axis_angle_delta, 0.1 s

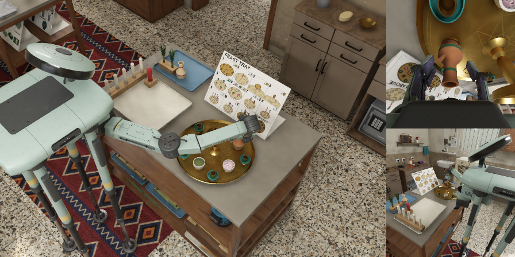R 689 -466 877, 23 34 -91, -83 56 0, 70. Base. Camera -315 -1086 2377, 46 43 -78, 69 -73 1

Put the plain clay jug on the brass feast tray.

position: 0.3 0.9 5.1; rotation: 0.03 -0.01 1.00 1.0
base: 0.0 0.0 0.0
